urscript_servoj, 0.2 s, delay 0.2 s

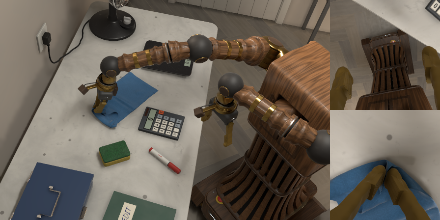R joints 114 9 -28 43 26 -59 -6, 650 -439 768, 22 -7 -97, -37 -93 -2, 2. L joints 120 1 86 74 119 95 -106, 426 -62 919, 0 0 -100, 0 -100 0, 100. Torso joints 166. Camera 1096 444 1965, -42 -48 -77, -82 56 10
servoj([1.9910, 0.1566, -0.4896, 0.7585, 0.4548, -1.0361, -0.1090]) # right
rq_move(251) # right
servoj([2.0986, 0.0151, 1.5052, 1.2996, 2.0777, 1.6566, -1.8528]) # left
rq_move(0) # left
set_torso([0.166])

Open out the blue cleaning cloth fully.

servoj([1.9837, 0.1580, -0.4919, 0.7408, 0.4524, -1.0501, -0.0993]) # right
rq_move(105) # right
